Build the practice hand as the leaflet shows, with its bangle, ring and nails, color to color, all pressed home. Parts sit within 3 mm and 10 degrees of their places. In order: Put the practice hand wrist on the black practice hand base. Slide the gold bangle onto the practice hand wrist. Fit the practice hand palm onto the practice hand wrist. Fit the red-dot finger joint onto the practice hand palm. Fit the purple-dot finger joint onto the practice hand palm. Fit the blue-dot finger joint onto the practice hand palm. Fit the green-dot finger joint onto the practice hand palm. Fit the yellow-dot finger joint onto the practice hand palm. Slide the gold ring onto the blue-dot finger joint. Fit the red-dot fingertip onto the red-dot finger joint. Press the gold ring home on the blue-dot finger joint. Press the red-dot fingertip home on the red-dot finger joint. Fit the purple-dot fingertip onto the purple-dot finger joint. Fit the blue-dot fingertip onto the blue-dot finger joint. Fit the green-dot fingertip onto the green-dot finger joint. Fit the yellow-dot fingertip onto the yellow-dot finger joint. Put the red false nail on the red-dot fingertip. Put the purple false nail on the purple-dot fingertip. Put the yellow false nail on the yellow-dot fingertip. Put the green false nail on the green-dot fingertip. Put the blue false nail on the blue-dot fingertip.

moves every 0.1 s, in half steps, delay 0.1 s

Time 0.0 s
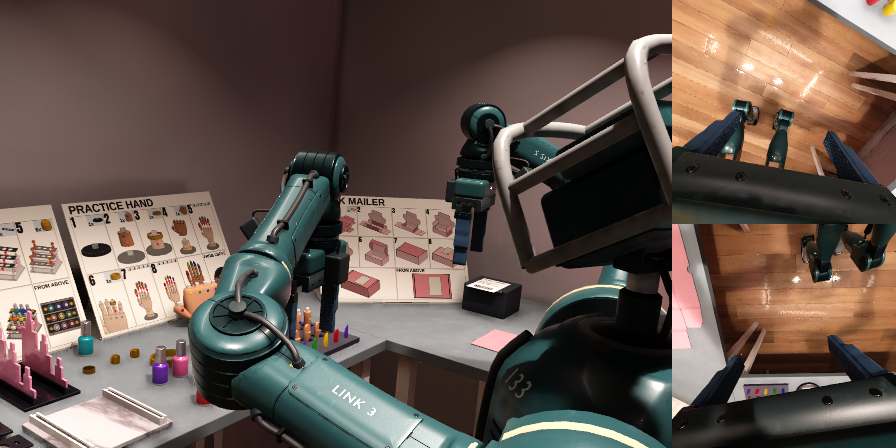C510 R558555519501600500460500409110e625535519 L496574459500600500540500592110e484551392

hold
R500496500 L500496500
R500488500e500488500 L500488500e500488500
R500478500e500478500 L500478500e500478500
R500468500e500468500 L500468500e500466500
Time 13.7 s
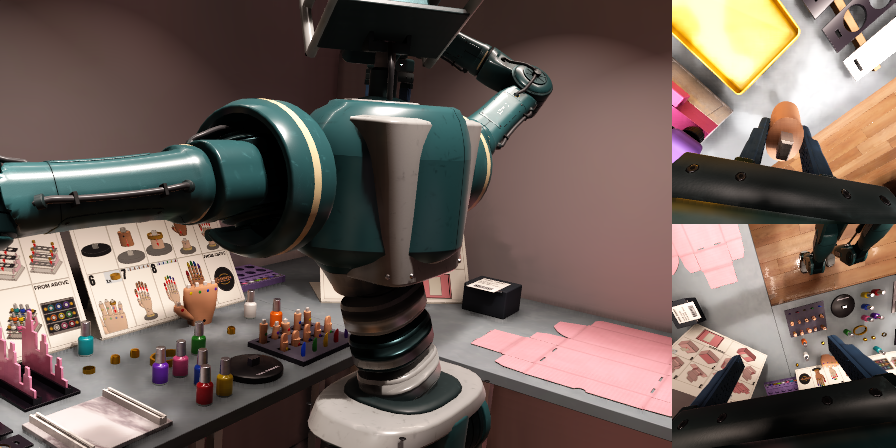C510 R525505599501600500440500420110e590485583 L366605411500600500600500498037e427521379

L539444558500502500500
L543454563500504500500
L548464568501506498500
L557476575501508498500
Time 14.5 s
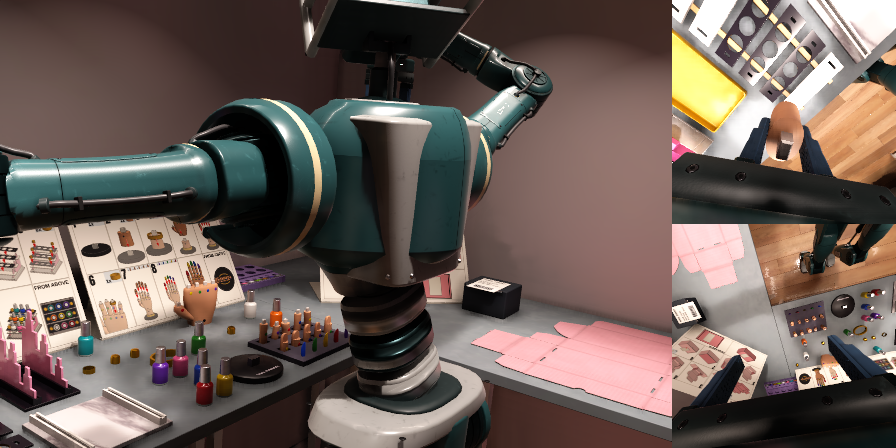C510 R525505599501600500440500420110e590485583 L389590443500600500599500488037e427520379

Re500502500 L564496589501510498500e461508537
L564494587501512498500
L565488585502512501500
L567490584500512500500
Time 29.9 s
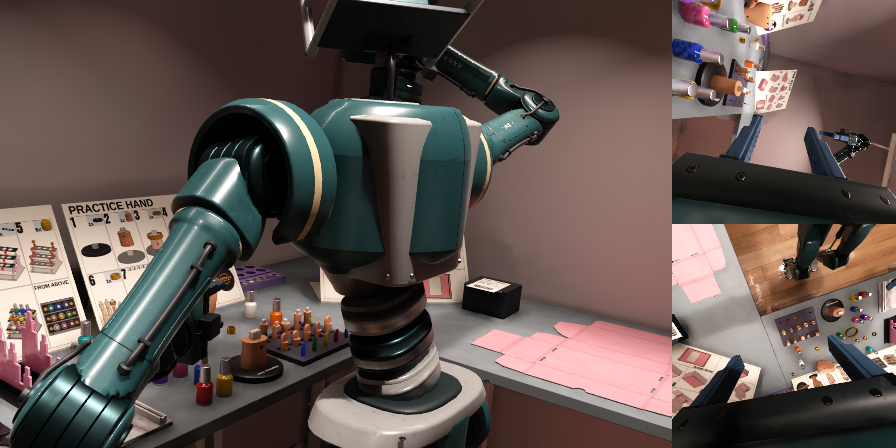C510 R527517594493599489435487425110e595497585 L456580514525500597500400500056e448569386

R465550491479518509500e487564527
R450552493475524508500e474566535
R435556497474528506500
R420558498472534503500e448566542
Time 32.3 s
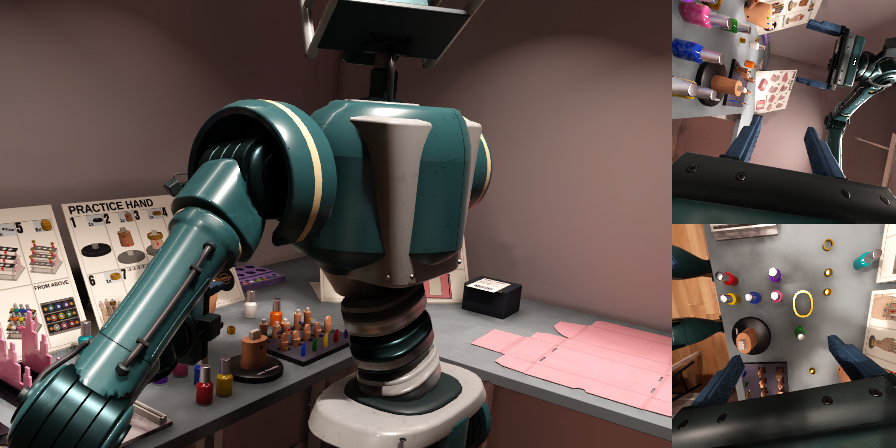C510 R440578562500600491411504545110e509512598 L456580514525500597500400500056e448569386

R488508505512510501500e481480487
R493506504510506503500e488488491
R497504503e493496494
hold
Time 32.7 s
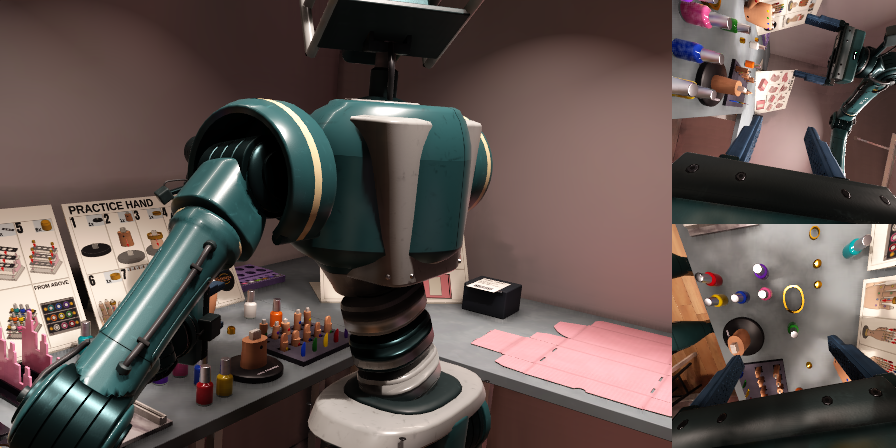C510 R438579563500600499414500551110e505508595 L456580514525500597500400500056e448569386

R500500500500500500500
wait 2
R495506497500500500460
R491514496500500500460
R484526492500500500460
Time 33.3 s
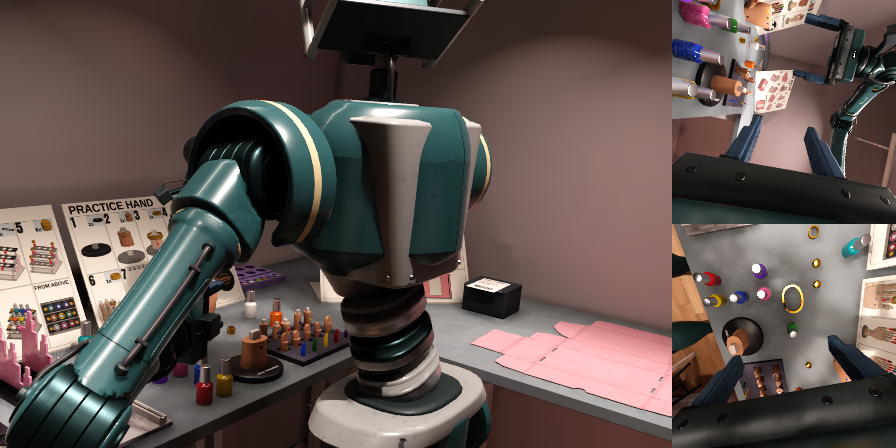C510 R438580563500600499414500551108e504508595 L456580514525500597500400500056e448569386

R476538488500500500467
R469548486
R462554486
R464558486
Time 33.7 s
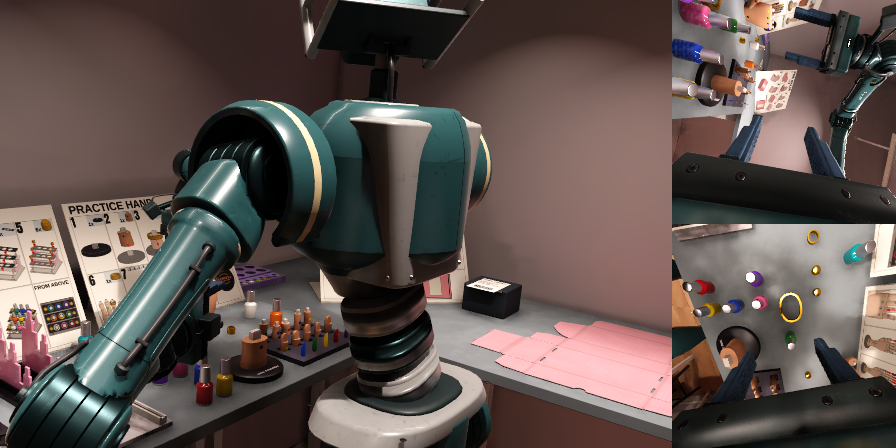C510 R433587561500600499414500551072e499512592 L456580514525500597500400500056e448569386

R471560486
R480556491
R487552495
R493544496
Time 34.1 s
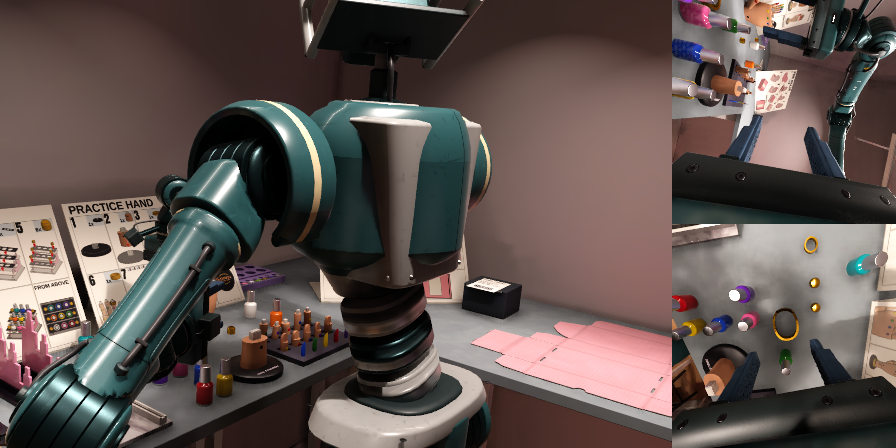C510 R427600558500600499414501551066e492520586 L456580514525500597500400500056e448569386

R497536497
R499524498
R498514499
R500506500
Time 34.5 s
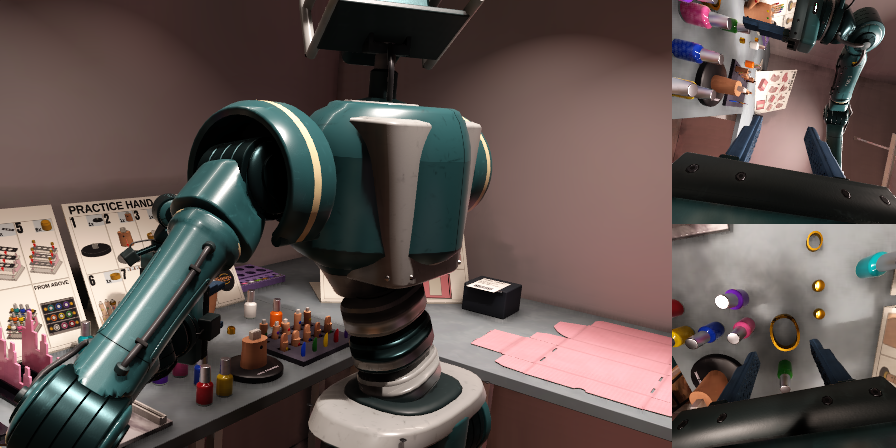C510 R425608557500600499414500551066e490525584 L456580514525500597500400500056e448569386

hold
hold
hold
R499504502500500500497
R499512502
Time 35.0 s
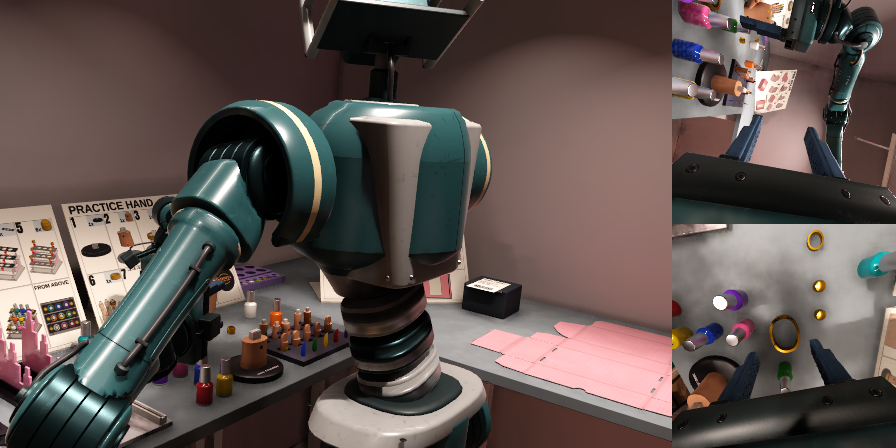C510 R425609557500600499414500551066e490525584 L456580514525500597500400500056e448569386

R500524500
R500534500500502500500
R498542499
R498544499500502500500
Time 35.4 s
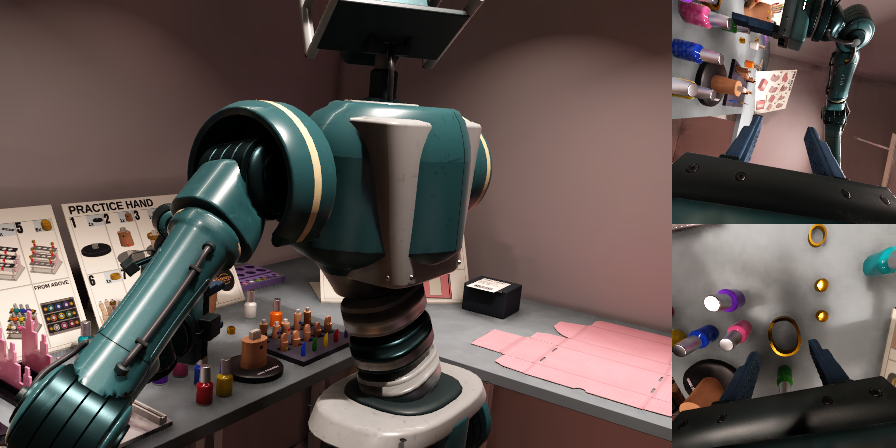C510 R425614558500600499414500551063e490530583 L456580514525500597500400500056e448569386

R500542500
R500536500
R500528500
R500520500
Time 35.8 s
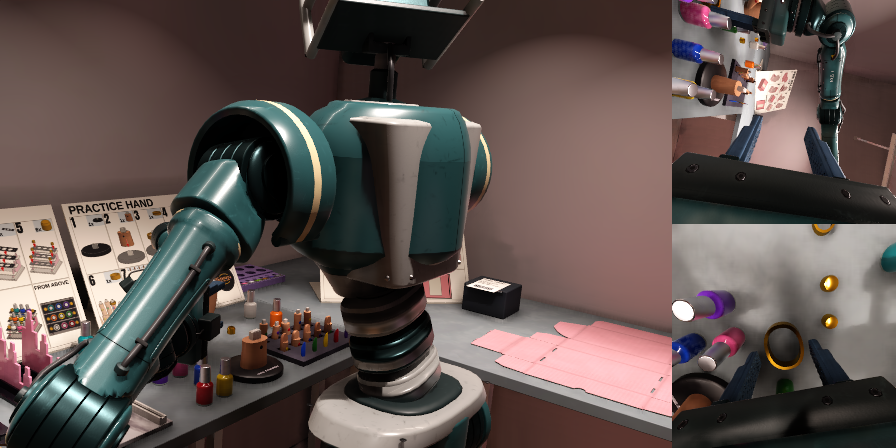C510 R425623558500600499414500552063e489534581 L456580514525500597500400500056e448569386

R500512500
R500510500
hold
hold
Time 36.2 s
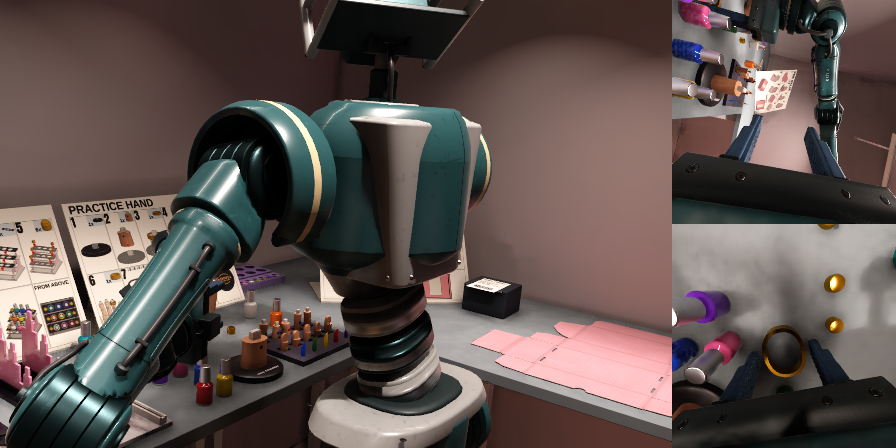C510 R425625558500600499414500552063e489536580 L456580514525500597500400500056e448569386

hold
R500500500500500500479
hold
hold
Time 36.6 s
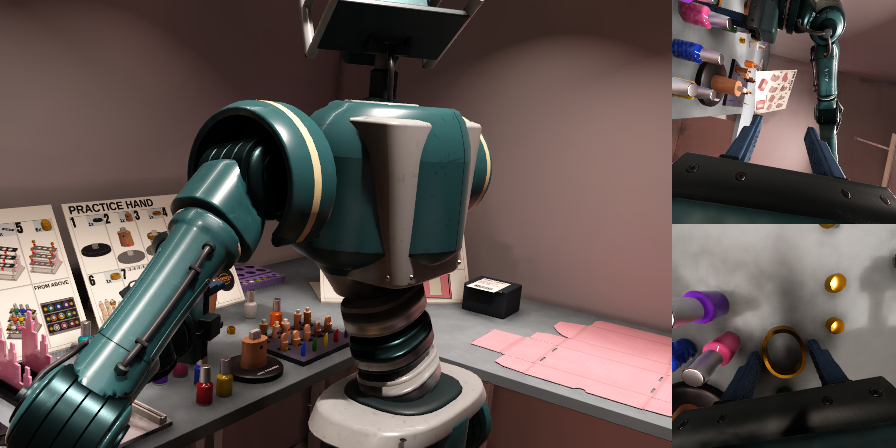C510 R425625558500600499414500552053e489536580 L456580514525500597500400500056e448569386

hold
hold
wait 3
R500492500
R500480500
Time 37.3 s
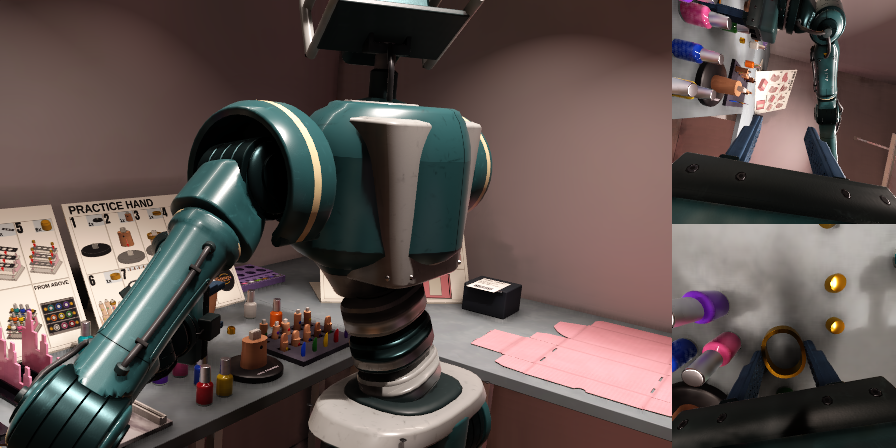C510 R425625558500600499414500552052e489536580 L456580514525500597500400500056e448569386

R500464500
R499452502
R498438501
R503432503e505452514
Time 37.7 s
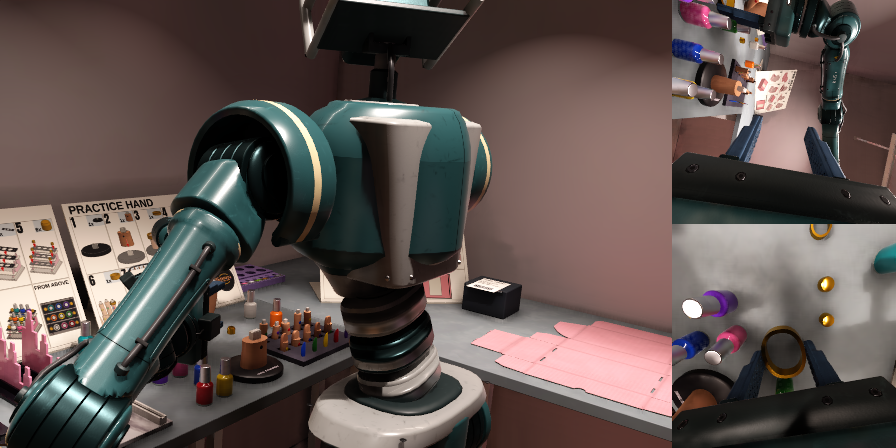C510 R425615558500600499414500552052e490530583 L456580514525500597500400500056e448569386

R518436501500502500500
R536448497500504500500
R555462494501506498500
R570468492501506498500
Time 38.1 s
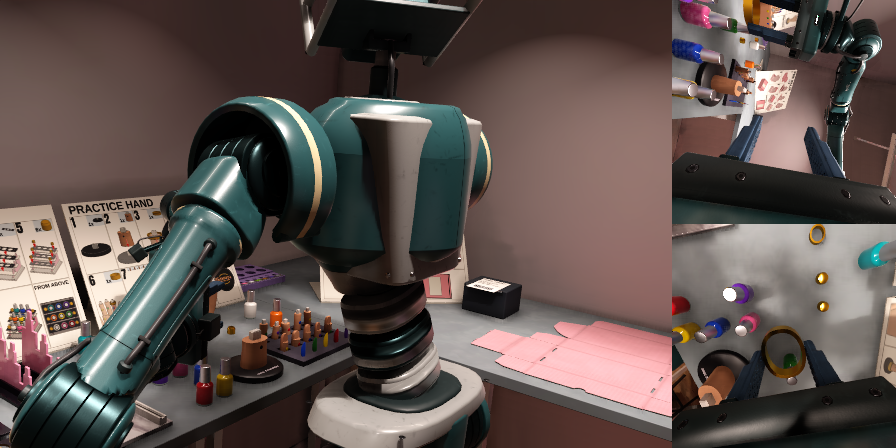C510 R432603557500600500416500554052e495520589 L456580514525500597500400500056e449569386

R584474489500506500500
R590480488500506500500
R589486490499506498500
R583490491499506498500
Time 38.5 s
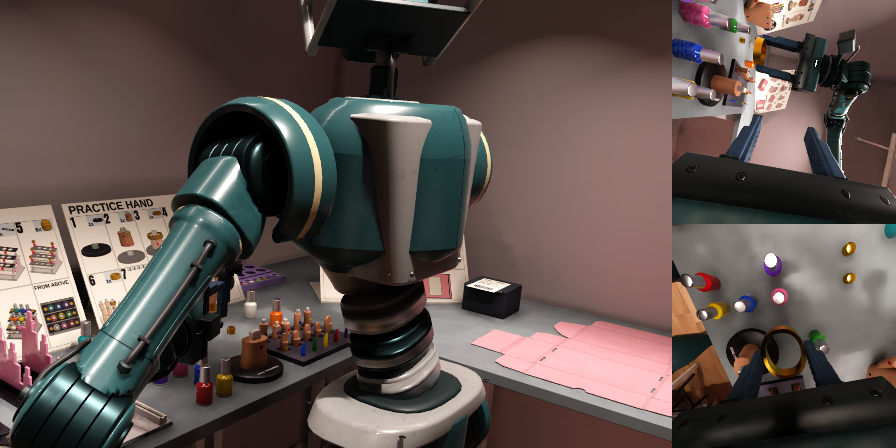C510 R448599555499600500418499557052e503516595 L456580514525500597500400500056e448569386

R573496490
R562500491501502498500
R547506494
R538512496
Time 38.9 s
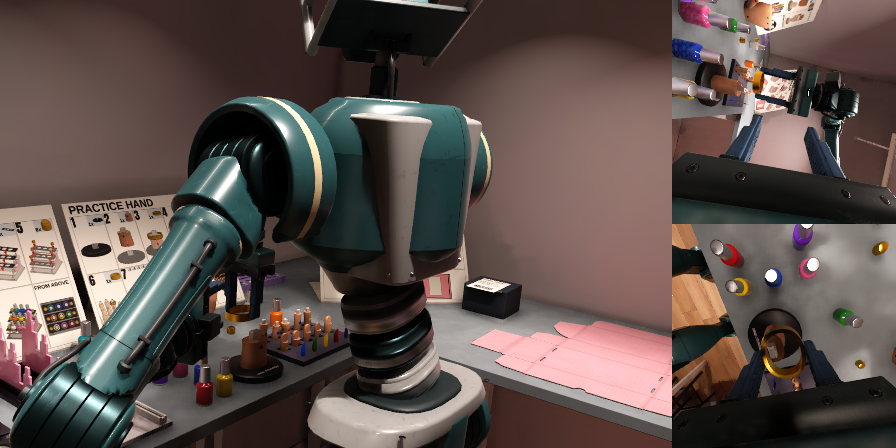C510 R464599553500600500419500559052e514514601 L456580514525500597500400500056e448569386

R528516495e511502505
R519516497e504502501
R508512500
R501508502
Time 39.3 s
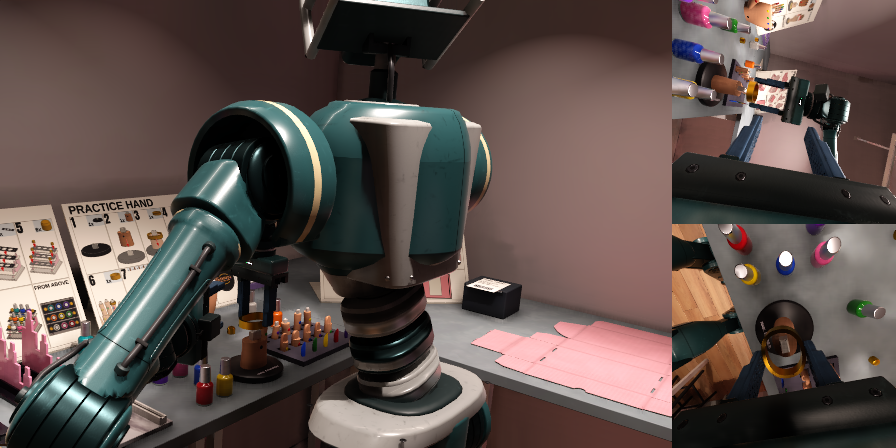C510 R468602552500600500419500559052e516515601 L456580514525500597500400500056e448569386

R499506502
R500502500
hold
hold
R498506499
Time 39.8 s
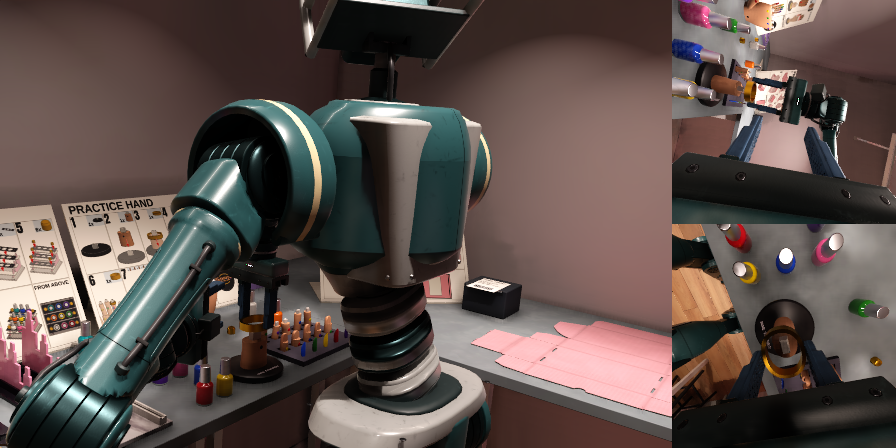C510 R468602553500600500419501559052e516515601 L456580514525500597500400500056e448569386

R498514499
R498524499500498500500
R498530499499496502500
R500532500
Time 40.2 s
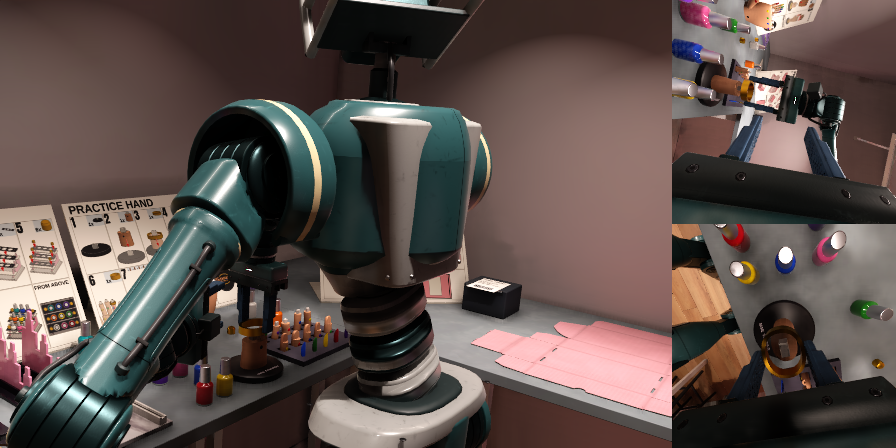C510 R468605553500600500419500559052e515517601 L456580514525500597500400500056e448569386

R499532502
R500530500
R498528499
R498530499
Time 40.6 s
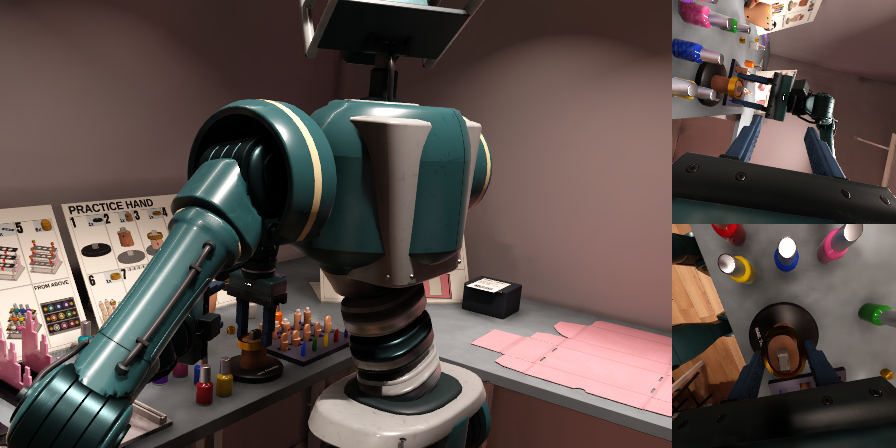C510 R468613553500600499418500558052e513522600 L456580514525500597500400500056e448569386

R498532499
R501530498
R502526499
R502520499
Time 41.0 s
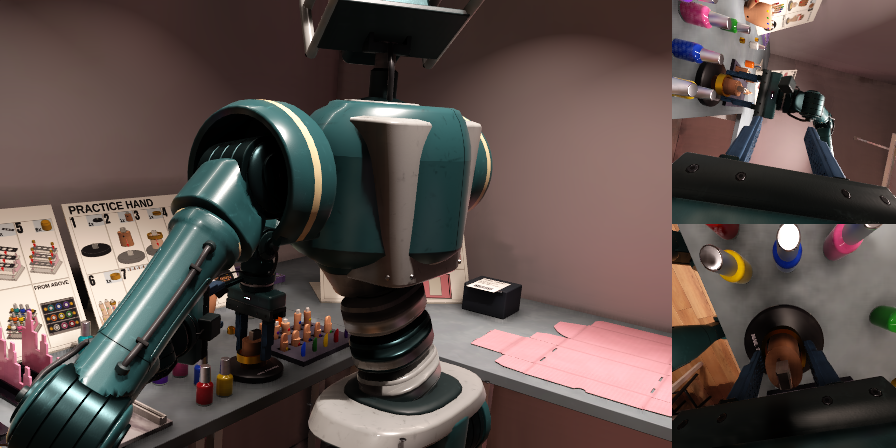C510 R468619552500600500418500558052e512526600 L456580514525500597500400500056e448569386

R501514498
R498508499
R500506500
hold
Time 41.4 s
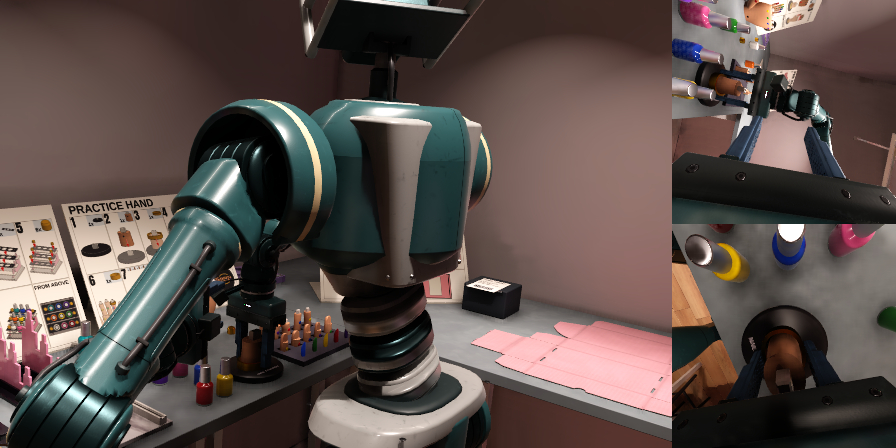C510 R468622552500600499418500558052e512527599 L456580514525500597500400500056e448569386

hold
hold
R499504502
R499502502
R499500502
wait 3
R500500500500500500514
R500500500500500500510
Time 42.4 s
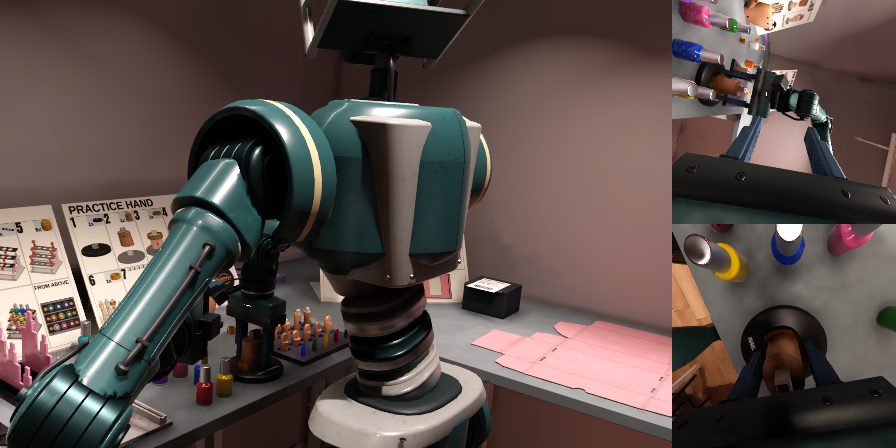C510 R468621553500600499418500558052e512527600 L456580514525500597500400500056e448569386

hold
hold
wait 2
R500490500e496488499
R500480500
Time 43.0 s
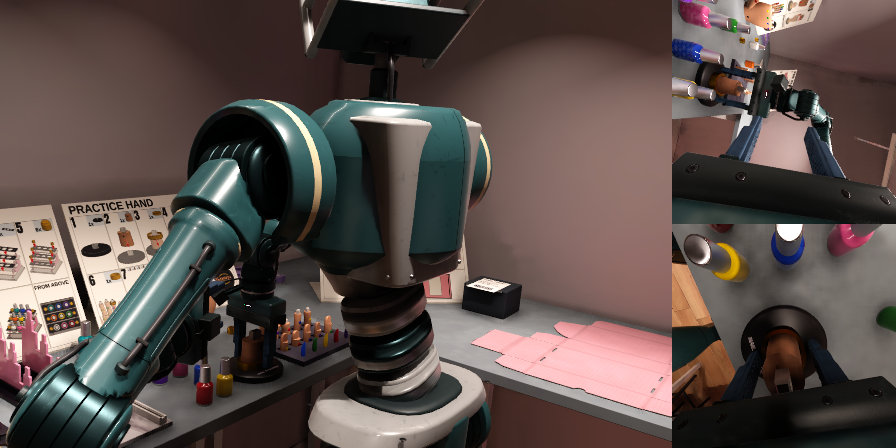C510 R468621553500600499418500558062e512527600 L456580514525500597500400500056e448569386

R498464501
R499452502
R499440504
R498434506501500498490
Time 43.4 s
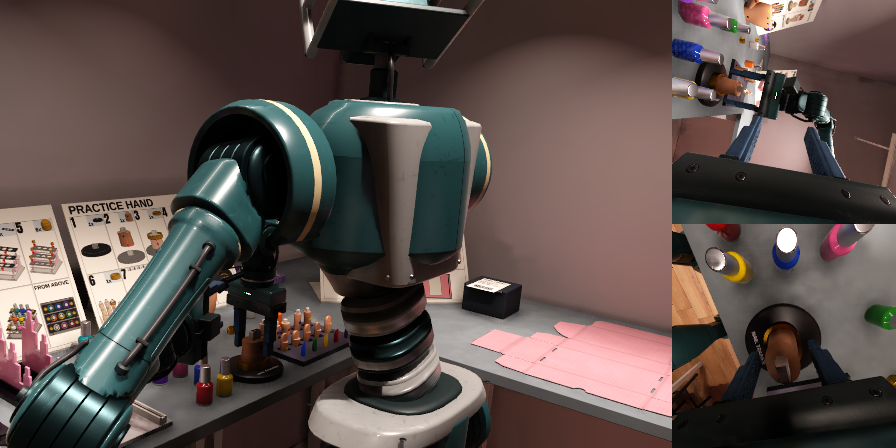C510 R468613553500600499418500558062e514521601 L456580514525500597500400500056e448569386

R492438516501498498500
R482448530
R472464553500496500500
R460474572500496500500e515482504
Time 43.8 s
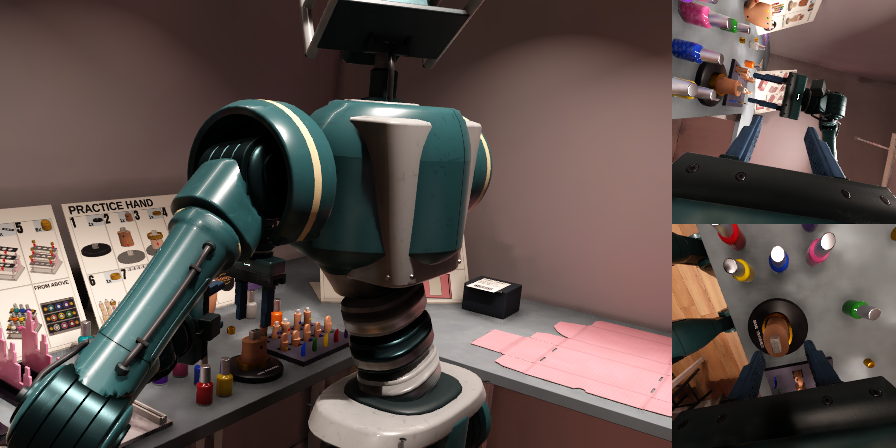C510 R466602556500600500418500557052e517515602 L456580514525500597500400500056e448569386

R456486580500494500500e510488503
R454490579500494500500
R454490579500494500500
R452488580500494500500
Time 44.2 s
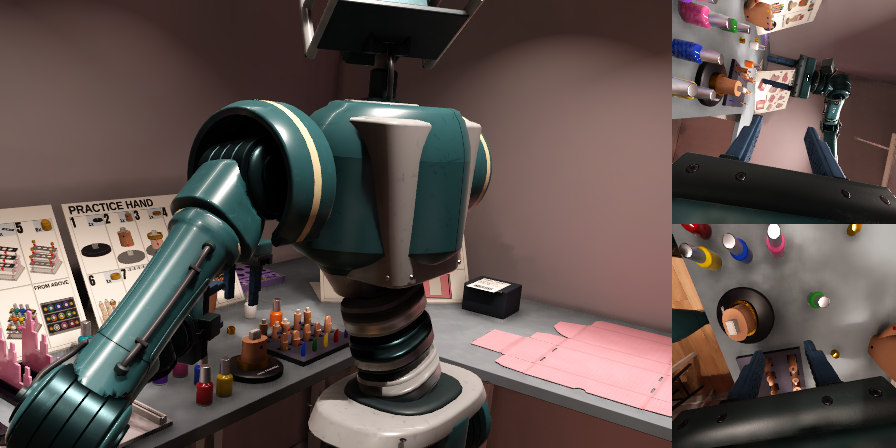C510 R456597575500600499415501553052e519513603 L456580514525500597500400500056e448569386

R448488581502494501500
R448490581502494501500
R451492576
R458494574500496500500
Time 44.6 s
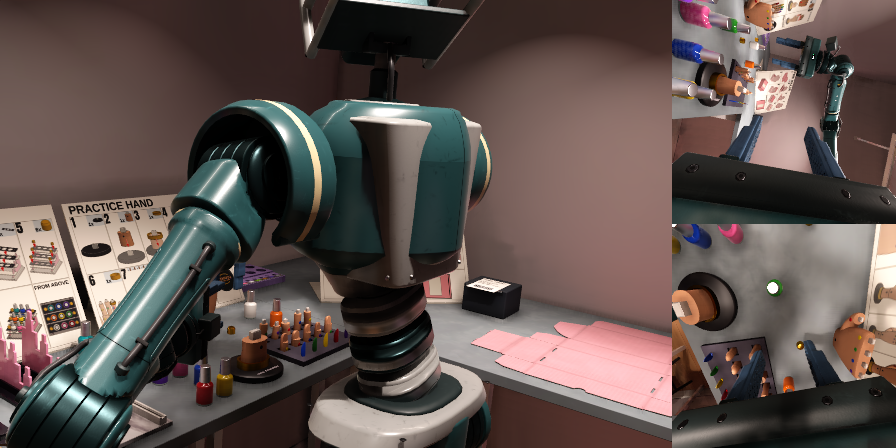C510 R445595592500600499413500550052e515515601 L456580514525500597500400500056e448569386

R456500567
R453506560502498501500
R457514555
R461514554
